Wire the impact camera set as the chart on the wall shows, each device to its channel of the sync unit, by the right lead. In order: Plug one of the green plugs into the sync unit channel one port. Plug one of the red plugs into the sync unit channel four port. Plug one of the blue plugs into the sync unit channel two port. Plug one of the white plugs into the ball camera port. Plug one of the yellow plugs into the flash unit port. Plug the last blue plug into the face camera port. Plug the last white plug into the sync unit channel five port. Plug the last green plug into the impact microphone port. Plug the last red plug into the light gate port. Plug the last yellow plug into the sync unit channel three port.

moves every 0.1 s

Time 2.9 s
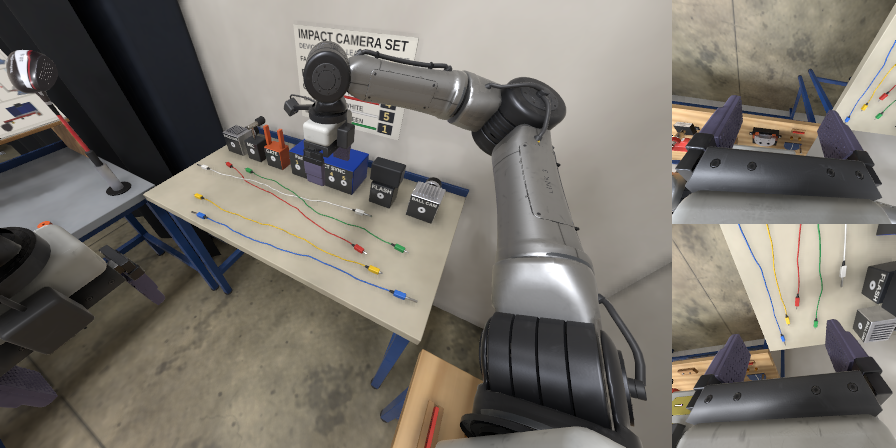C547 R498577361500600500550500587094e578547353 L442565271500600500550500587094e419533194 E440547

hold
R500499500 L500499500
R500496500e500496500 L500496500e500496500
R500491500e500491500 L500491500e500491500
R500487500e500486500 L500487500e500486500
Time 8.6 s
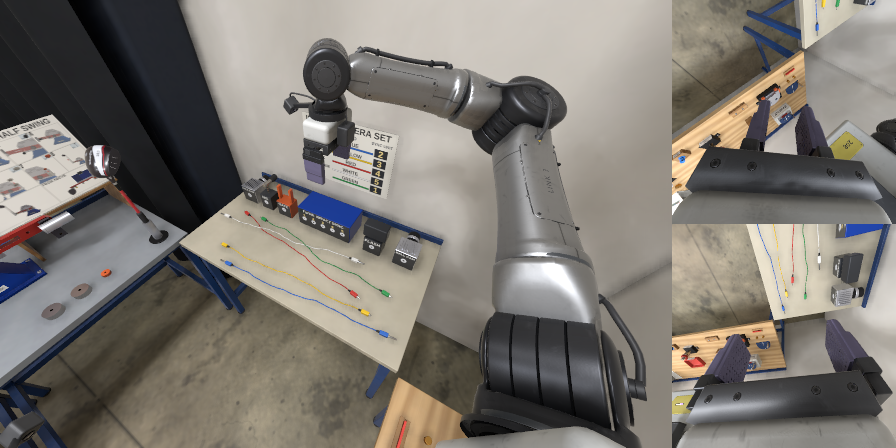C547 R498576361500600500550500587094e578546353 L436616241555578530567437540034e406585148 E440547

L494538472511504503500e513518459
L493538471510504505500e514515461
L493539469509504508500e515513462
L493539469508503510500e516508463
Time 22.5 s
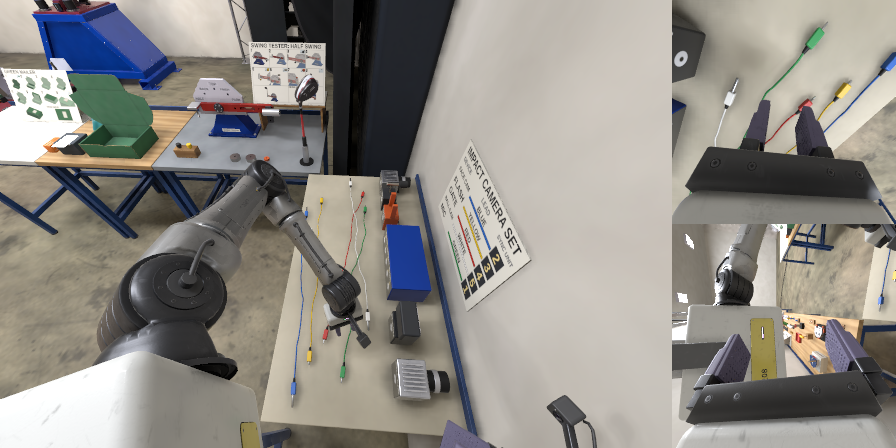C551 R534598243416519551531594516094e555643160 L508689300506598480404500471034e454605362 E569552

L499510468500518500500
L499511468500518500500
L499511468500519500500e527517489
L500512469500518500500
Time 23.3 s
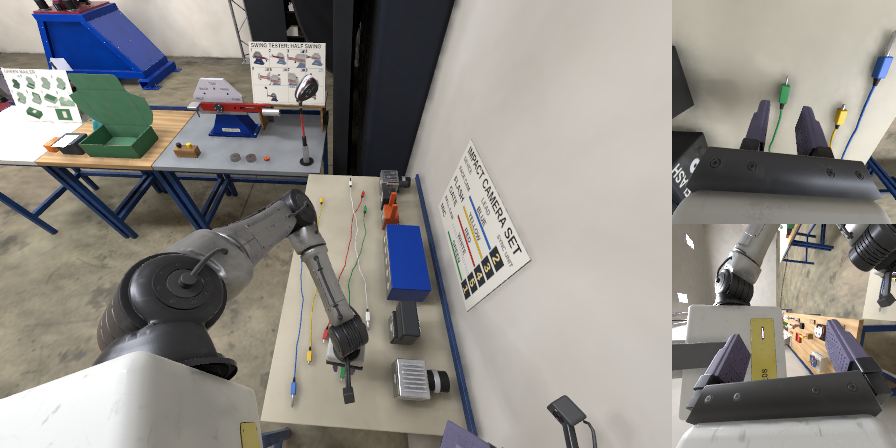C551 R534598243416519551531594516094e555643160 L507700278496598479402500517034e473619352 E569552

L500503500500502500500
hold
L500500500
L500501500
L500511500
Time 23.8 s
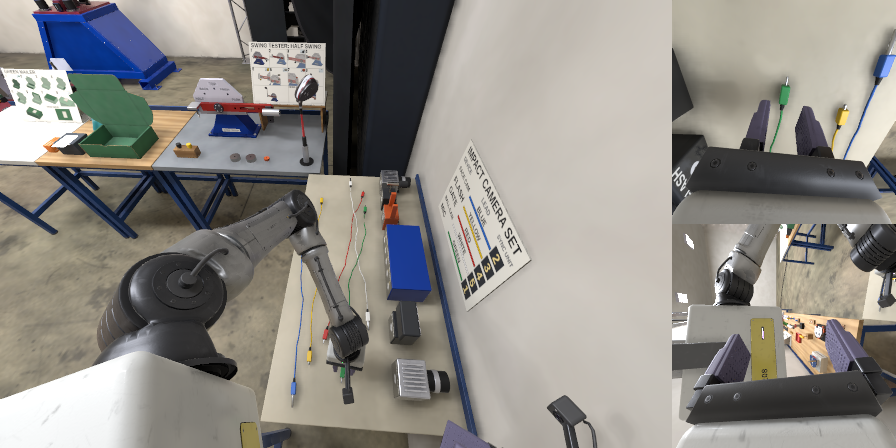C551 R534598243416519551531594516094e555643160 L507701278496598479402500518034e473620352 E569552

L499521501
L499525500500501501500
L499524500
L500520500
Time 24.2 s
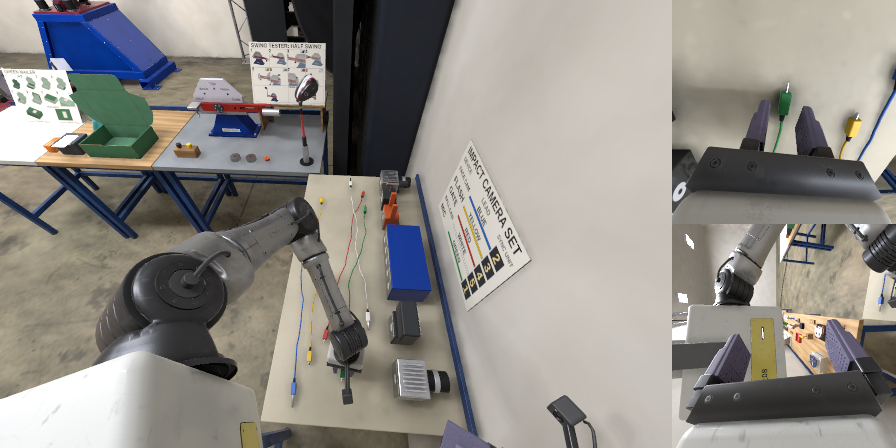C551 R534598243416519551531594516094e555643160 L507710278495598479402499519034e474624349 E569552

L500516501
L500509501
hold
L500500500
L500500500500500500466
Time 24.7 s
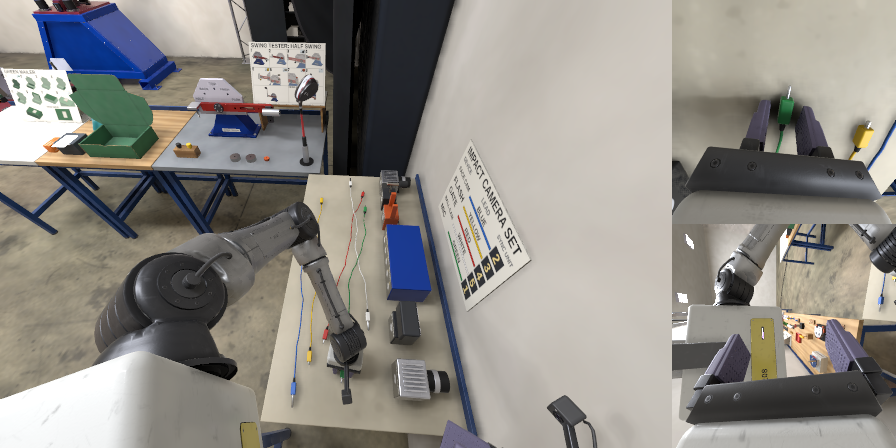C551 R534598243416519551531594516094e555643160 L507715278495598479402499519034e474626348 E569552

hold
hold
hold
hold
hold
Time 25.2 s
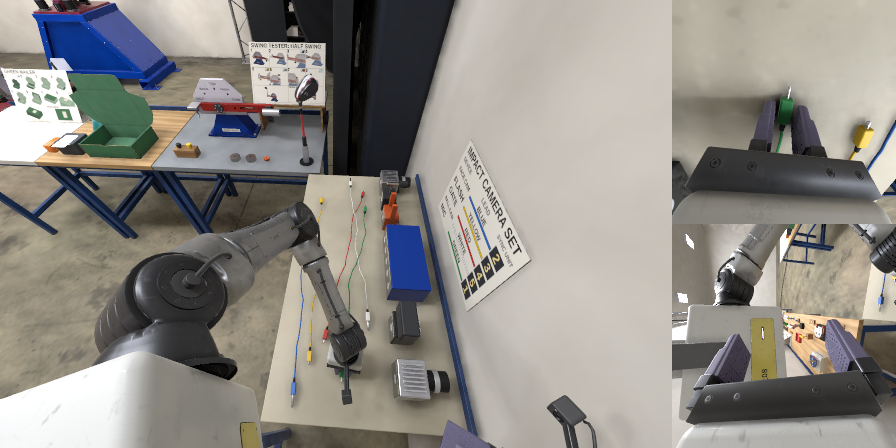C551 R534598243416519551531594516094e555643160 L507715278495598479402499519019e474626348 E569552

hold
hold
hold
hold
L503490500500495499500
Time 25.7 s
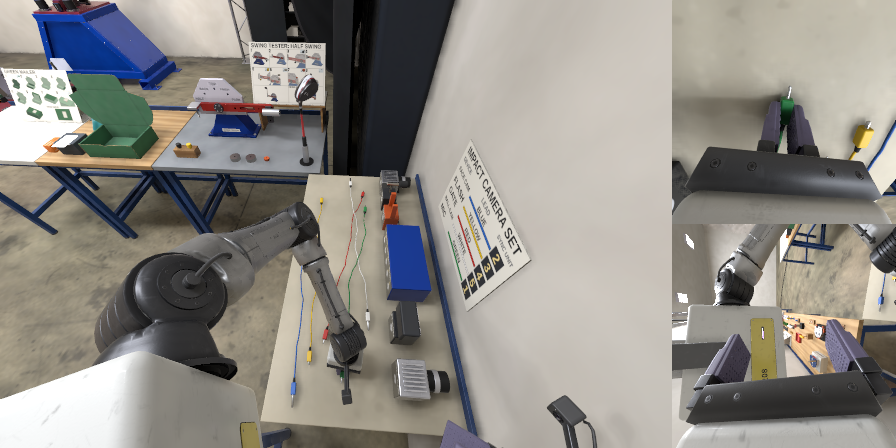C551 R534598243416519551531594516094e555643160 L507715279495598479402499519013e474626348 E569552

L505480499500489498500
L507472499500484498500
L508469500500482499500
L509469504500481498500
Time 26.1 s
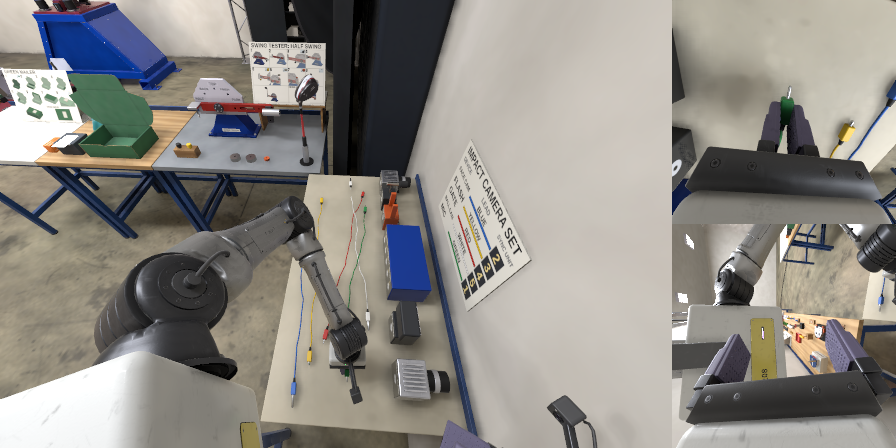C551 R534598243416519551531594516094e555643160 L510704278502598479400502498013e470623351 E569552

L509473510500481498500
L509479519500481498500
L510485530500481498500
L510492542501481498500
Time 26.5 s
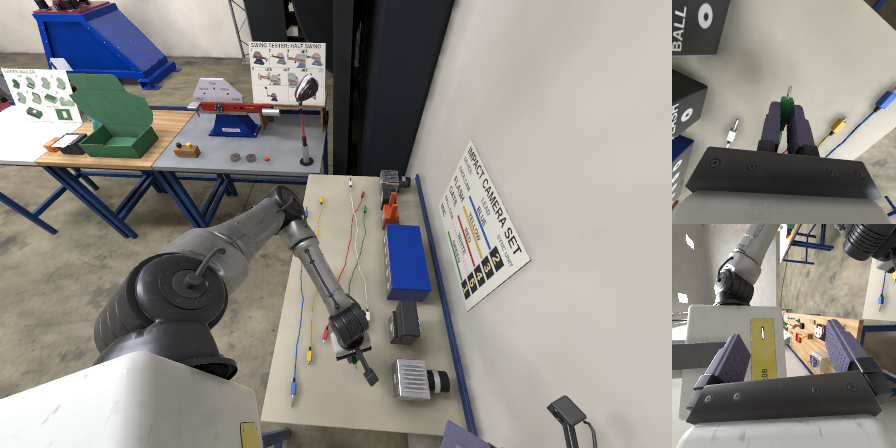C551 R534598243416519551531594516094e555643160 L514694286511598481405505469013e463618355 E569552

L510498551501482498500e481477514
L510502555501482498500
L510503556501483498500
L509504556501483499500
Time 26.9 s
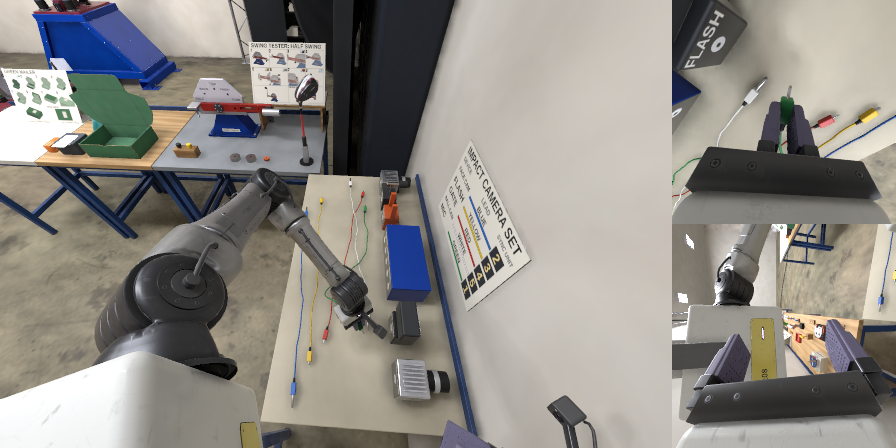C551 R534598243416519551531594516094e555643160 L518694309518597487417508445013e455609360 E569552

L510504556501483499500
L510503556501483499500
L510503556502484498500
L510504556502484498500
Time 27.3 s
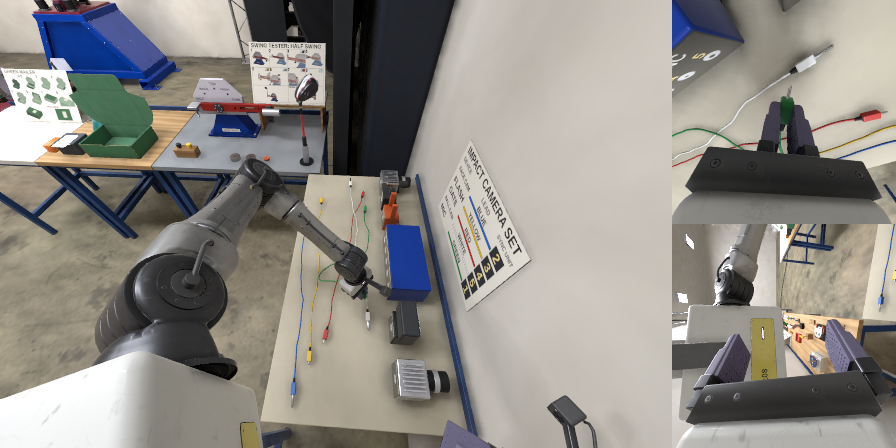C551 R534598243416519551531594516094e555643160 L523696334522597493433510426013e451604362 E569552

L511504556502483499500
L511503556502482499500
L511503556502483499500
L511504556502483499500e510500500
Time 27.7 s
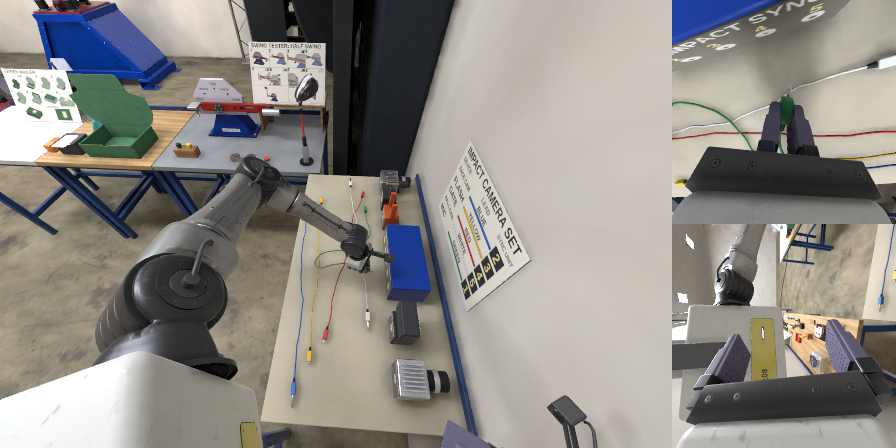C551 R534598243416519551531594516094e555643160 L527697358524597501454513412013e451603363 E569552

L511504556502483499500
L511503556502483499500
L511505554502483499500
L514511544502484500500
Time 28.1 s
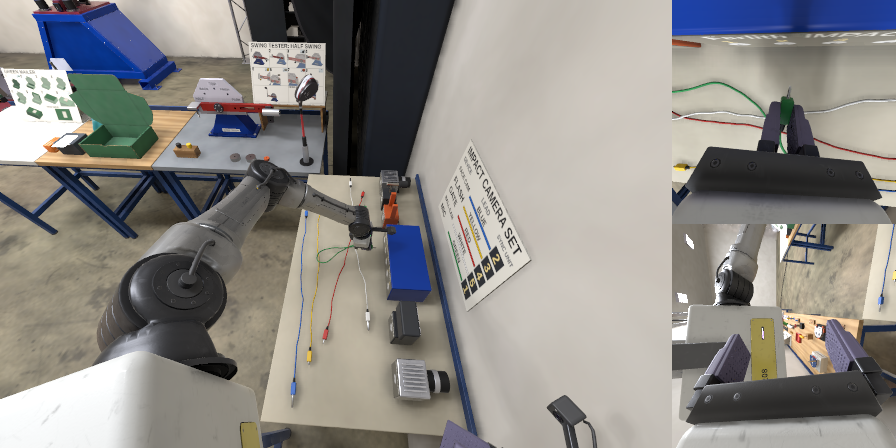C551 R534598243416519551531594516094e555643160 L532699382524597510479515404013e458605362 E569552

L518515532502485500500
L519513518502490500500
L517509507501495500500
L510505502
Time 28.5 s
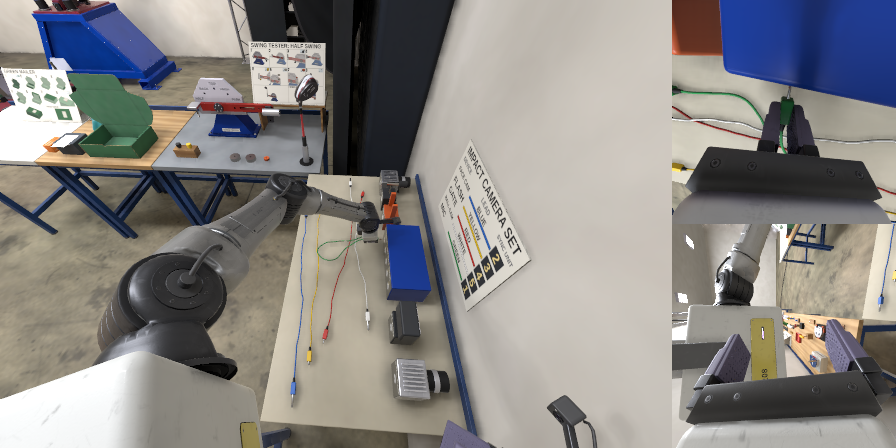C551 R534598243416519551531594516094e555643160 L539704392522596515494517402013e469612357 E569552

hold
hold
hold
hold
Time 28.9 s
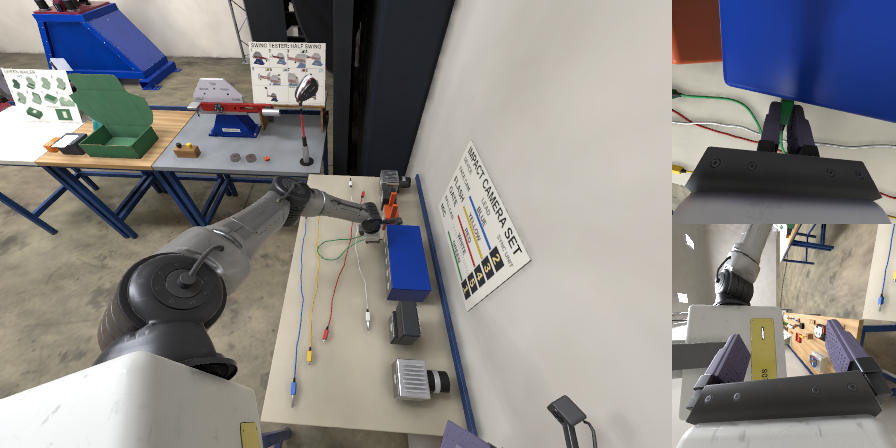C551 R534598243416519551531594516094e555643160 L540705392522596515494517402013e470613357 E569552

L504500499
L507500499501500500500
L508500499
L507500499
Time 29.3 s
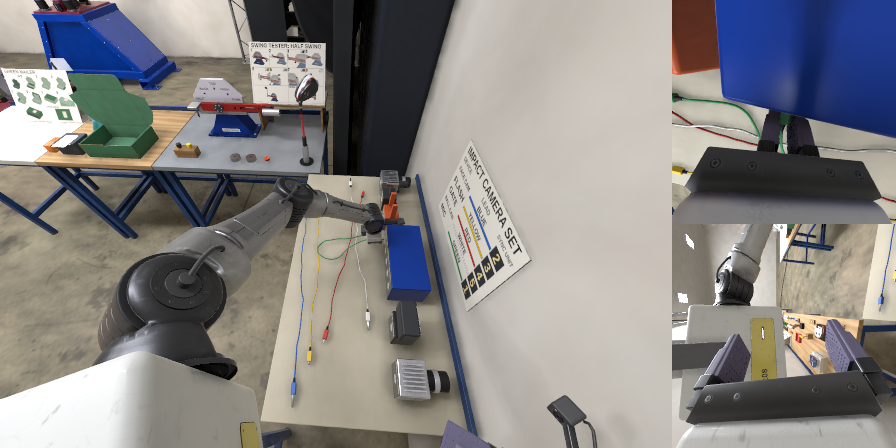C551 R534598243416519551531594516094e555643160 L543705392522596516494518402013e472613356 E569552

L508499499
L509499499
hold
hold
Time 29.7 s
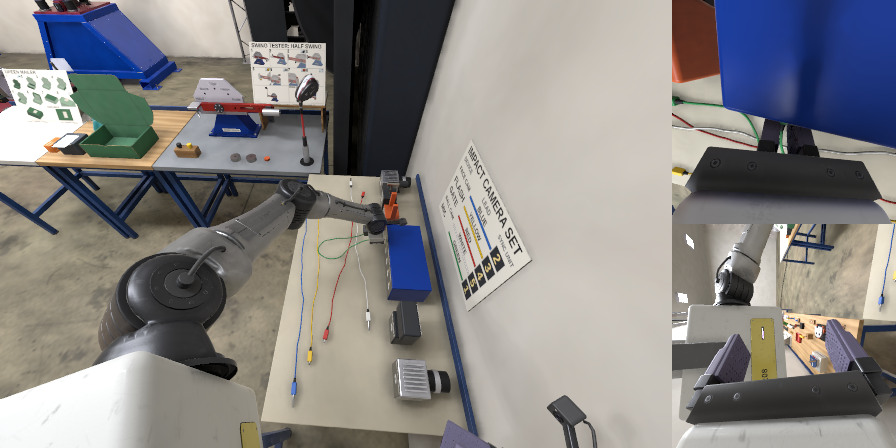C551 R534598243416519551531594516094e555643160 L544705392521596516494518402013e474614355 E569552

hold
L508499499
L511499499
L514499499
L516499499
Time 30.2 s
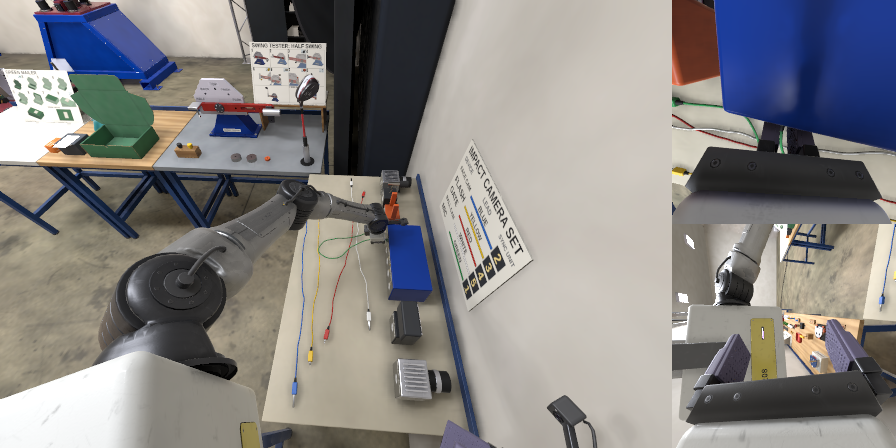C551 R534598243416519551531594516094e555643160 L545705392521596516494518402013e475614355 E569552

hold
hold
hold
L508499499
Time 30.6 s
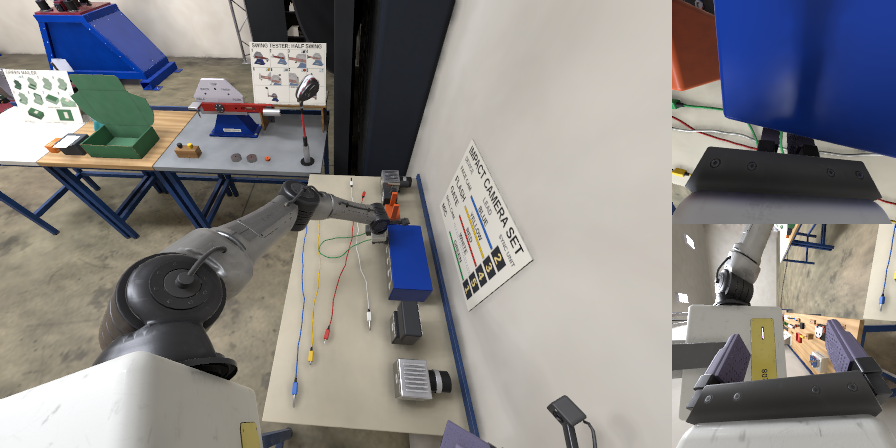C551 R534598243416518551530594516094e555643160 L546705391521596516494518402013e476614354 E569552

L505499500
L501499500
L499499500
hold
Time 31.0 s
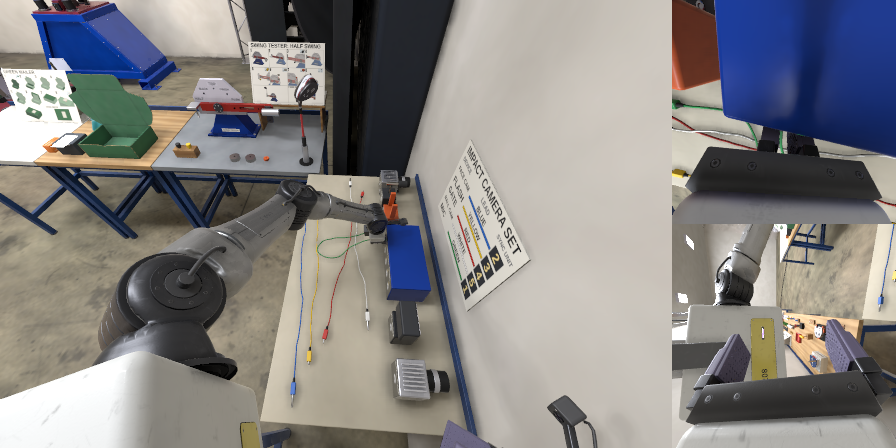C551 R534598243416519551531594516094e555643160 L545705392522596516494518402013e474614355 E569552

hold
L501499499500500500521
hold
L501499500
L501499500
hold
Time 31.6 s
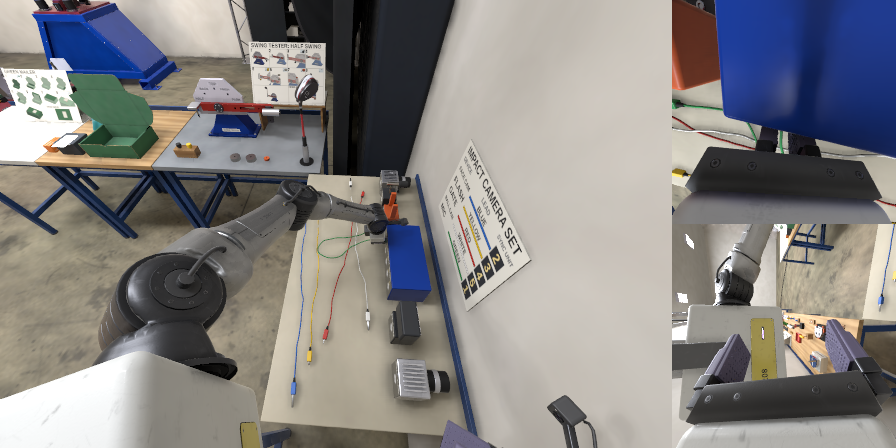C551 R534598243416519551531594516094e555643160 L545705391522596516494518402020e475614355 E569552

hold
hold
hold
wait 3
L499500500
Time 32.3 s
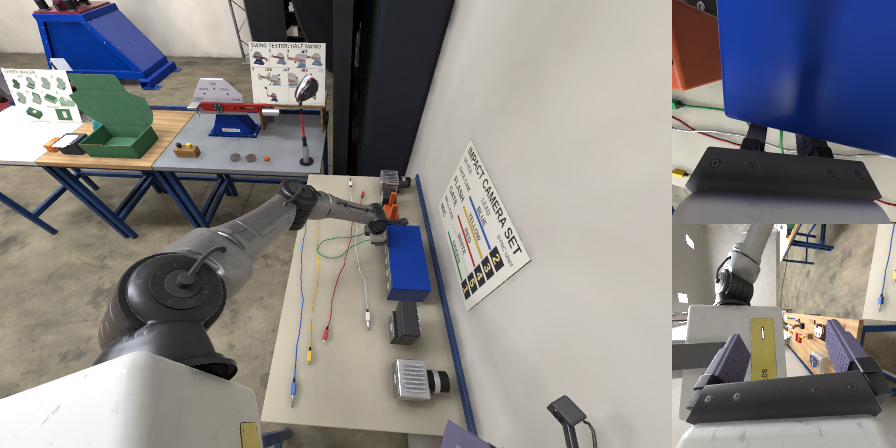C551 R534598243416519551531594516094e555643160 L545705391522596516494518402034e474614355 E569552

hold
hold
hold
L493487498499505500500e487487509
L486474494499510500500e474476517
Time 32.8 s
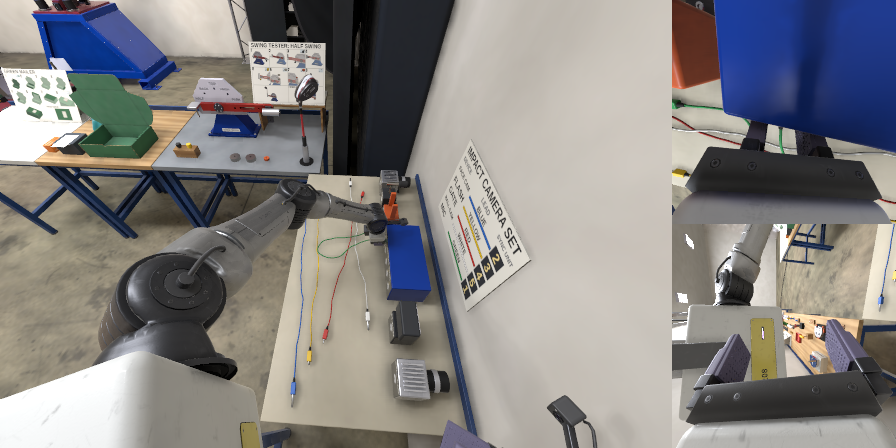C551 R534598243416519551531594516094e555643161 L544703391522596515491517402034e472612357 E569552

L480472488499514500500
L479481476498518501500
L479491466497520501500
L479497463498520501500
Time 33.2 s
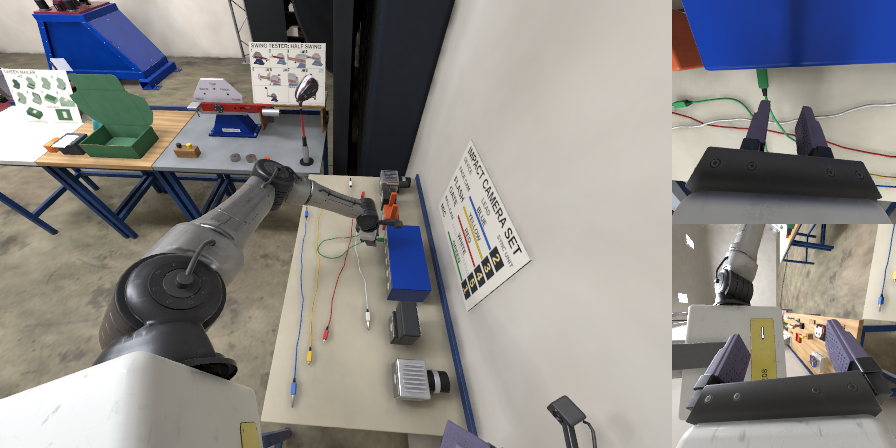C551 R534598243416519551531594516094e555643160 L536694382525597507468515407034e459603362 E569552

L479499463498520501500
L480500462498520501500
L480500462498519502500
L480500462498519502500
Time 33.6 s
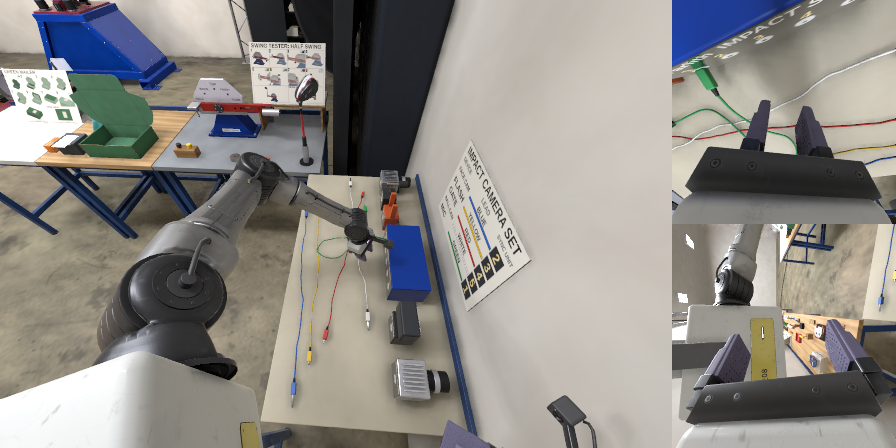C551 R534598243416519551531594516094e555643160 L527694366524597498442513420034e451600364 E569552

L480500463498520502500
L480501463498520501500
L480501463498519501500
L480501463498519502500
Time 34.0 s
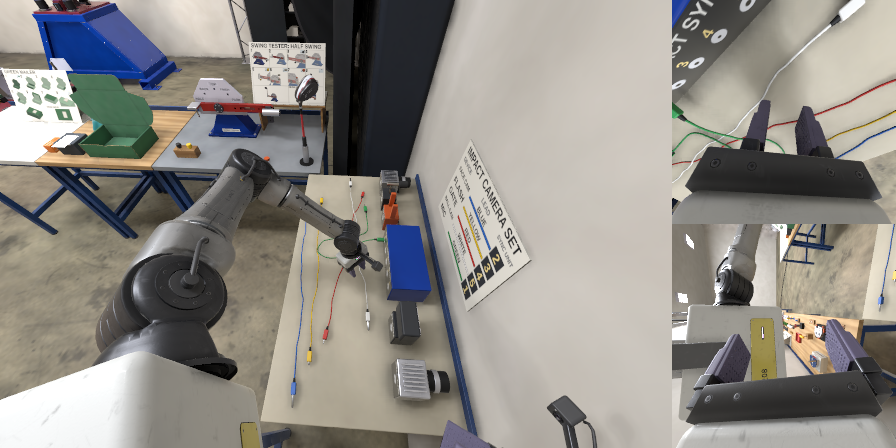C551 R534598243416519551531594516094e555643160 L519694350520597489421510440034e446598364 E569552

L480501463499520502500
L480502463499520502500
L479502464499519502500
L479502464499519502500e502500500
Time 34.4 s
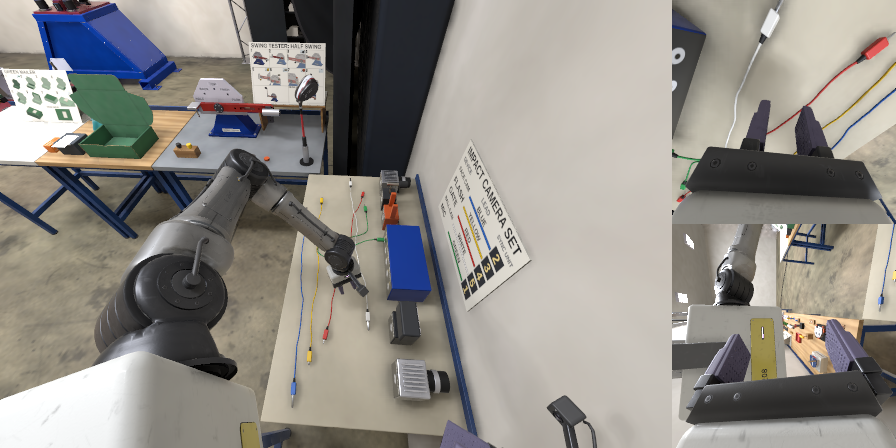C551 R534598243416519551531594516094e555643160 L510695334513598483406506465034e444598364 E569552

L480503464499519502500e503502500
L481503463499519502500
L479503463499519502500
L479503464499519502500
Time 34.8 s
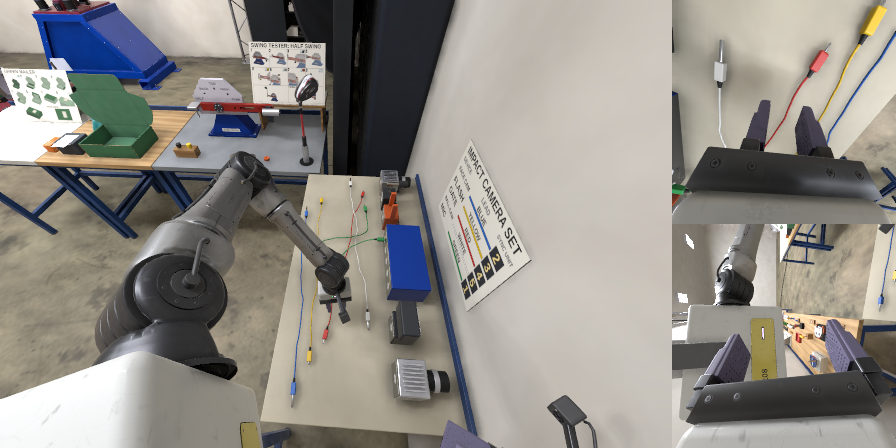C551 R534598243416519551531594516094e555643160 L501696318505598480400504493034e445600363 E569552

L481504466500519502500
L483506470500518502500
L489508481500515502500
L495510492500510502500
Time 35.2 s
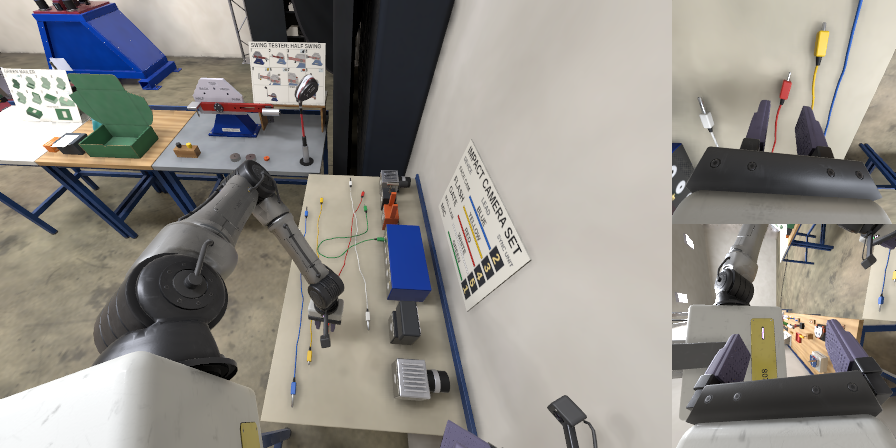C551 R534598243416519551531594516094e555643161 L494698306497598480402501520034e448605362 E569552

L499507498500505501500
hold
hold
hold
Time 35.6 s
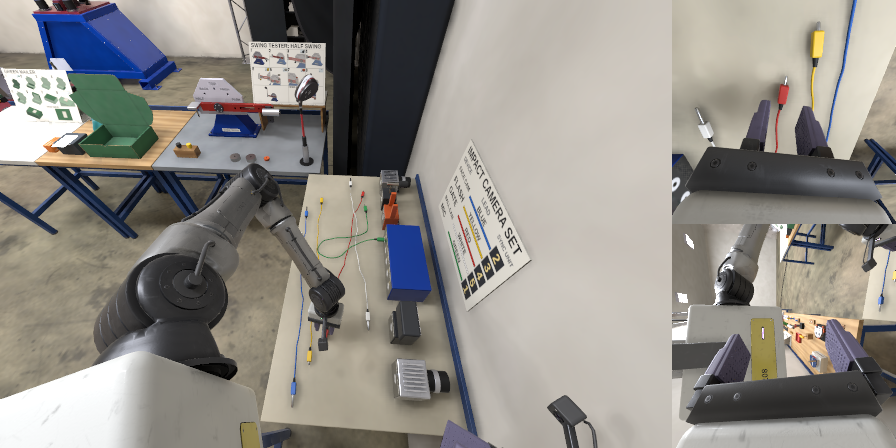C551 R534598243416519551531594516094e555643160 L493700305495598480403500524034e449607361 E569552

L501511500
L501523500
L500527499
L500524500
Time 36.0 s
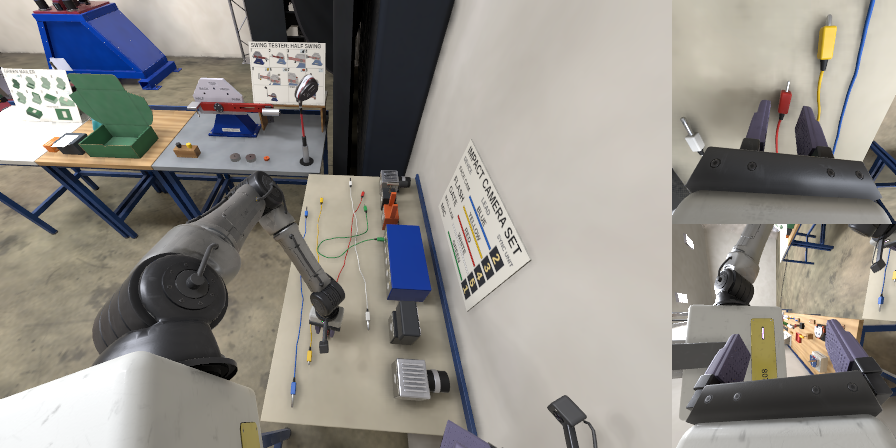C551 R534598243416519551531594516094e555643161 L493709305495598480403500524034e451611360 E569552

L500520501
L500515501500501500500
L500509500
L500503500
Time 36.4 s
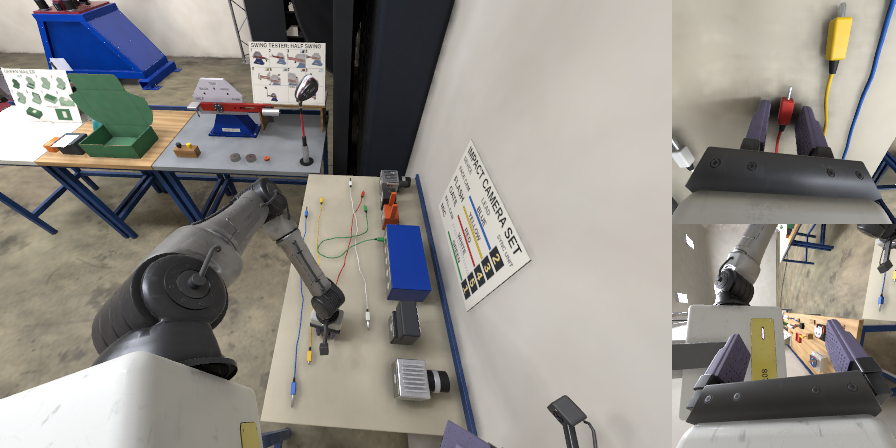C551 R534598243416519551531594516094e555643160 L493715305495598480403500525034e453615358 E569552

hold
L500499500500500500466
hold
hold
hold
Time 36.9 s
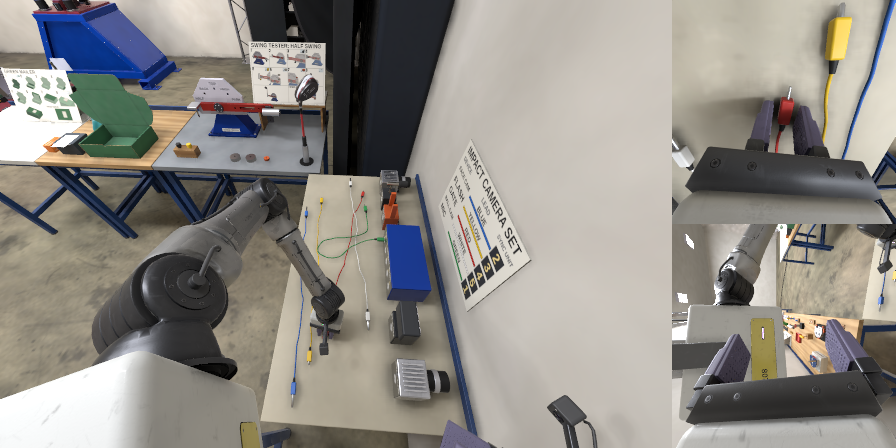C551 R534598243416519551531594516094e555643160 L493715305495598480403500525023e453615358 E569552

hold
hold
hold
hold
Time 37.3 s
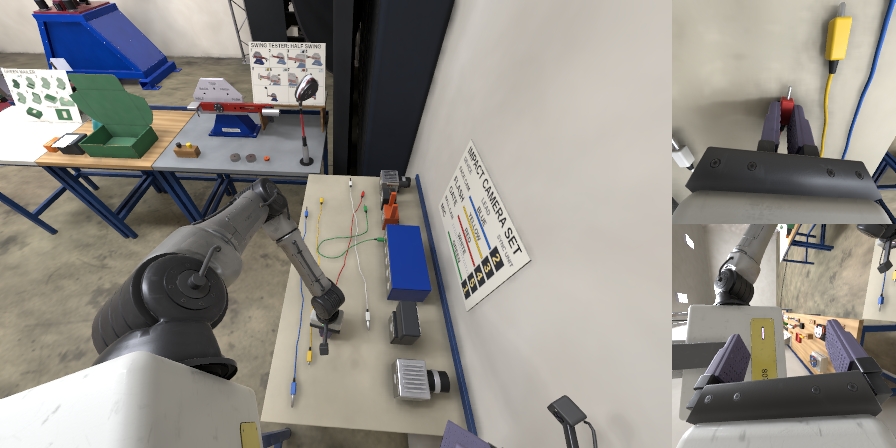C551 R534598243416519551531594516094e555643160 L493715305495598480403500525013e453615358 E569552

L498492493500498500500
L496484483500497500500
L493483468500494500500
L493487459500490500500
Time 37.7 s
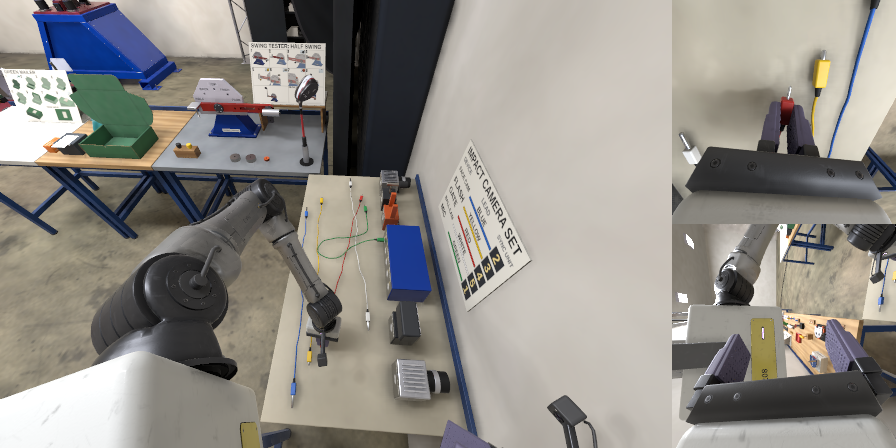C551 R534598243416519551531594516094e555643160 L491709295496598480402500518013e452615357 E569552

L503487466500486500500
L515485481500483500500
L522484493500482500500
L524485498499482500500
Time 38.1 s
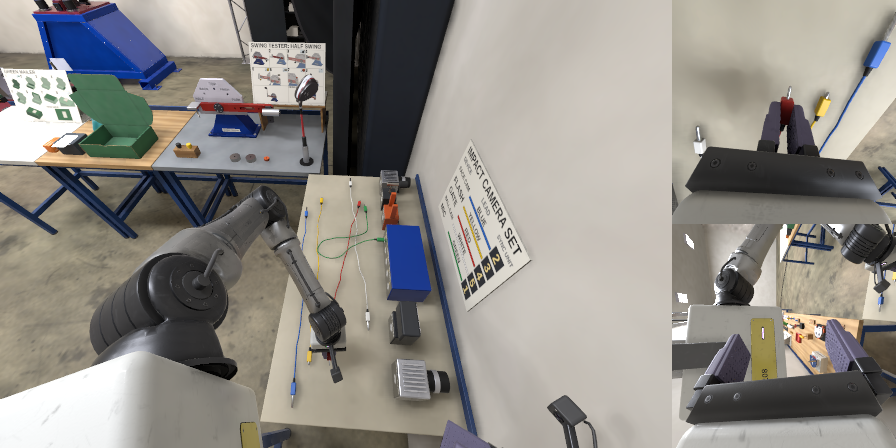C551 R534598243416519551531594516094e555643160 L498702288501598479400500492013e453619355 E569552

L523487502499482500500
L522489508500482500500
L520491515500482499500
L518493521500482499500e499490505
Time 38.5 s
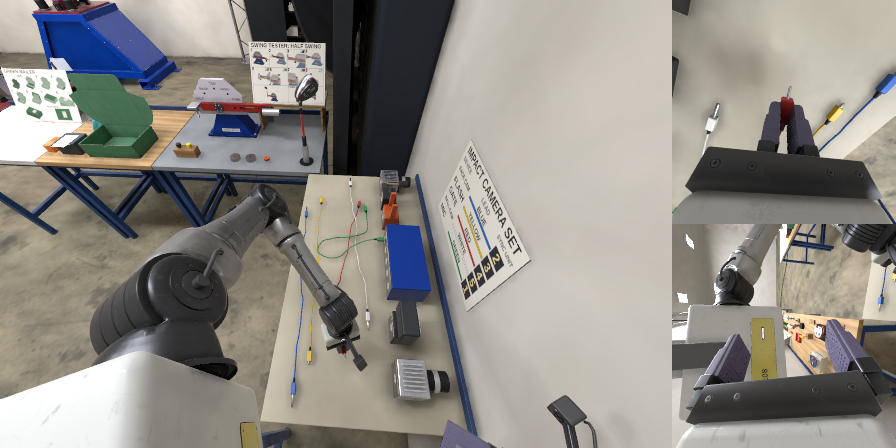C551 R534598243416519551531594516094e555643160 L507698292508598480406500466013e453618356 E569552

L516496527500482500500
L515499533500481500500
L514500536500481500500
L513500537500482500500
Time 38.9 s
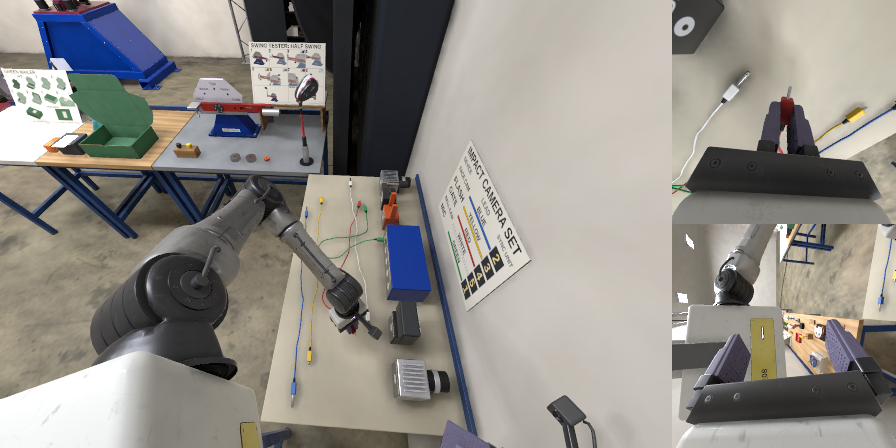C551 R534598243416519551531594516094e555643160 L513697306513598483419500441013e451613358 E569552

L513501537500482500500
L513501537501482500500
L514501537501482500500
L514502537500482500500
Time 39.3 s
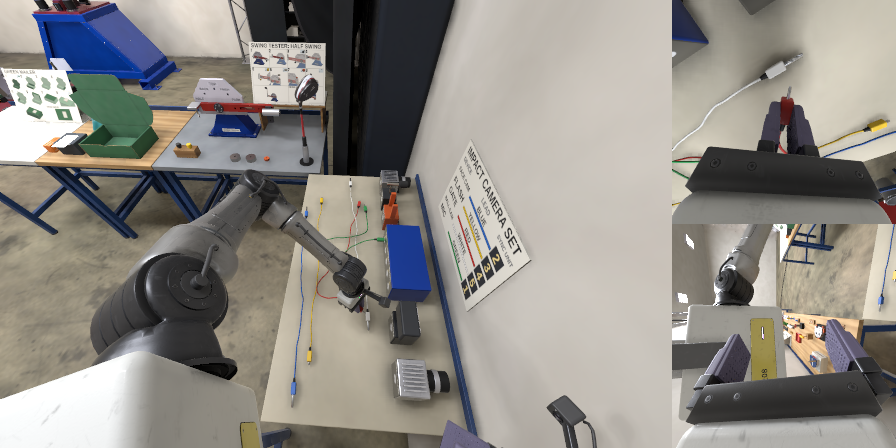C551 R534598243416519551531594516094e555643160 L519698323517598487438500421013e449610360 E569552

L514502537500482499500
L513502536500482500500
L514502536500482500500
L515502536501482500500
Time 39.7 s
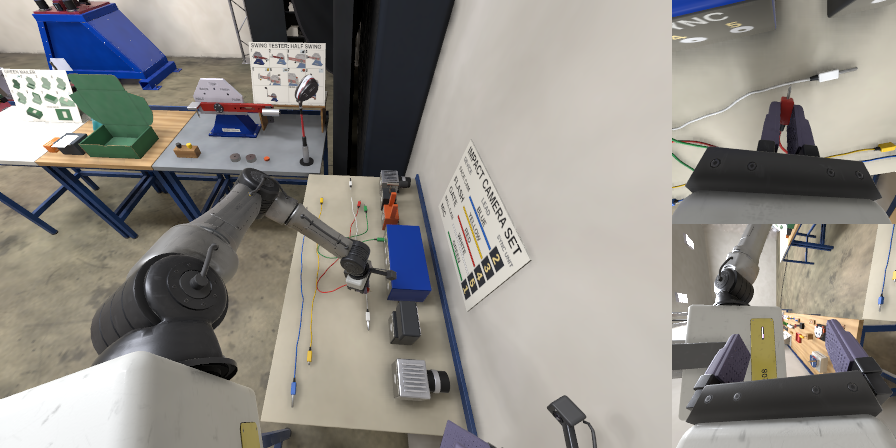C551 R534598243416519551531594516094e555643160 L525699338520598492462500407013e450609360 E569552

L515502536501482500500
L515504534500482500500
L517510529500483500500
L519515522500485500500
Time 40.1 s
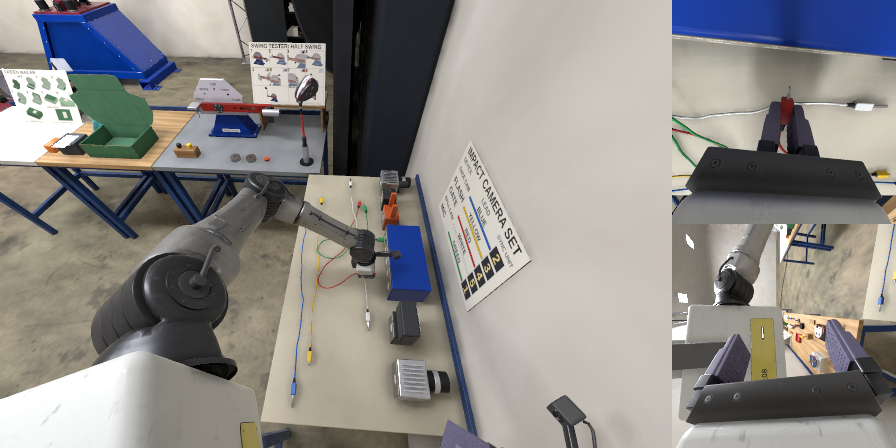C551 R534598243416519551531594516094e555643160 L532702352521598497487500401013e454612359 E569552

L519512513501491499500
L516507505501496499500
L509503501500498500500
L503501500
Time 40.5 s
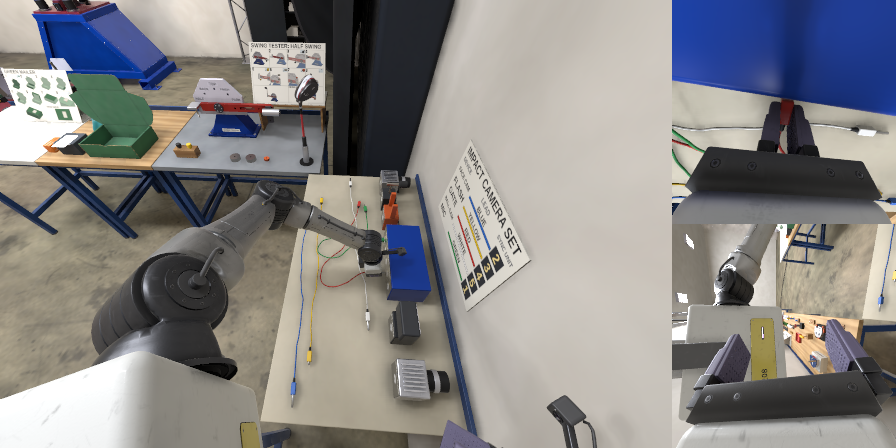C551 R534598243416519551531594516094e555643160 L538705354521598499494500400013e459616357 E569552

hold
hold
L503500500
L506500499501501500500
L507500499
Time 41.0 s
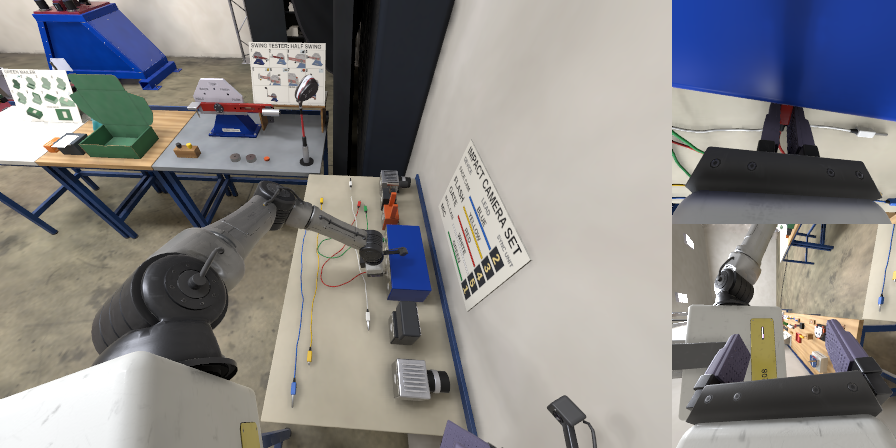C551 R534598243416519551531594516094e555643160 L539705354521598499494500400013e460616356 E569552

L506500500
L507500500
L508499500500500500500e508499500
hold
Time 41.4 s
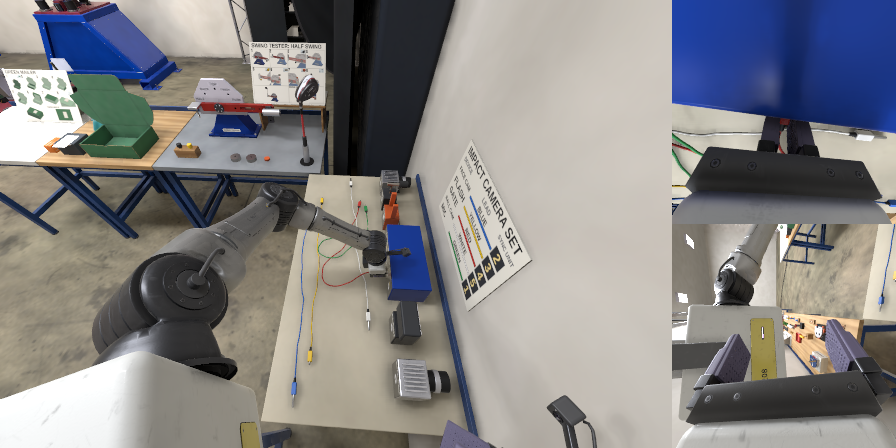C551 R534598243416519551531594516094e555643160 L541705354521598499493501400013e463617356 E569552

L505500500
hold
hold
L506500500
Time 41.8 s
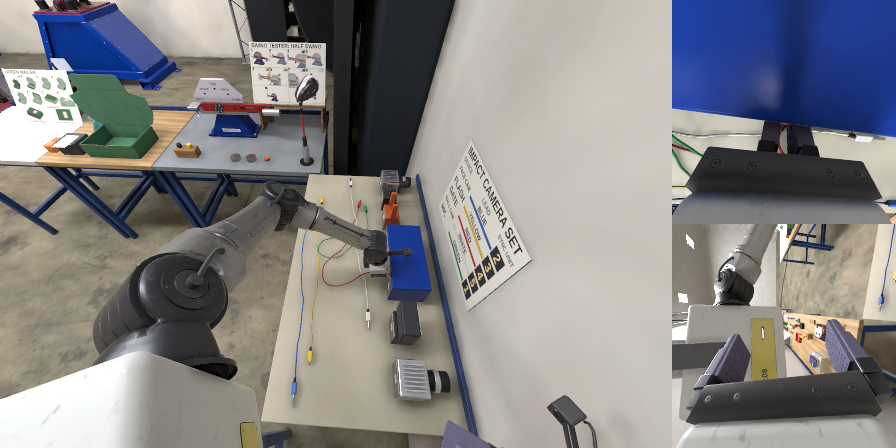C551 R534598243416519551531594516094e555643160 L542705354521598499493501400013e463616356 E569552

L510500500
L512500500
L514500499
hold
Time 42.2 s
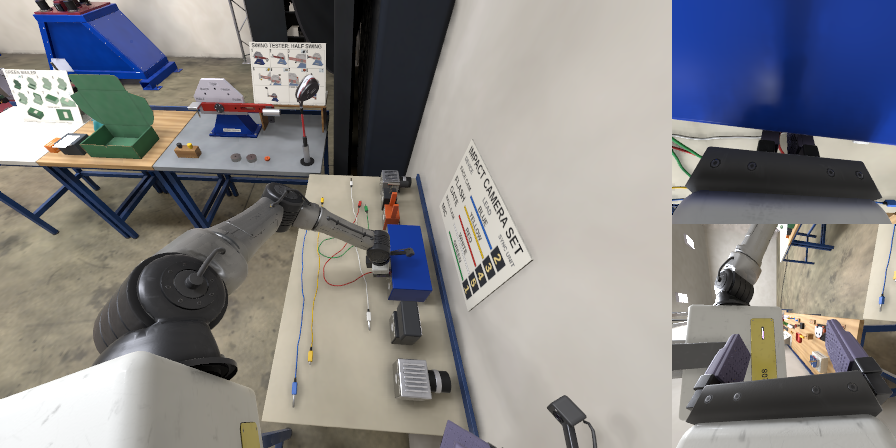C551 R534598243416519551531594516094e555643160 L543705354520598499493500400013e465617355 E569552

L510500500
hold
hold
L503500500
L498500500
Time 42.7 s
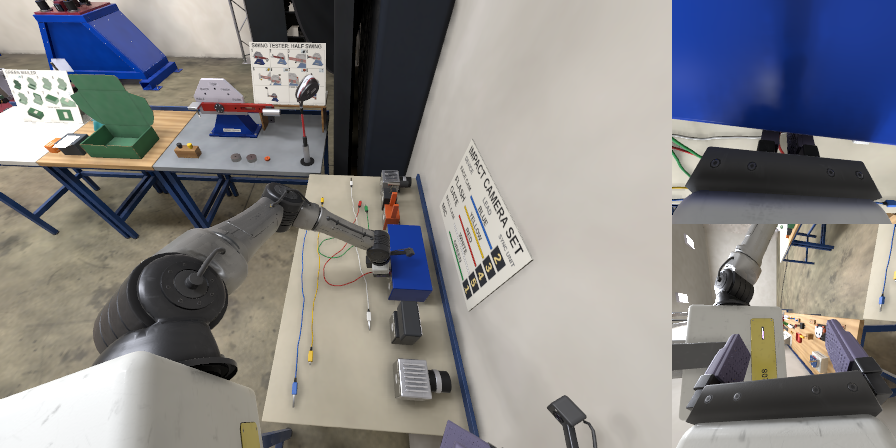C551 R534598243416519551531594516094e555643160 L543705354520598499493500400013e465617356 E569552

L497500500
hold
L498499500
hold
L498499500500500500521
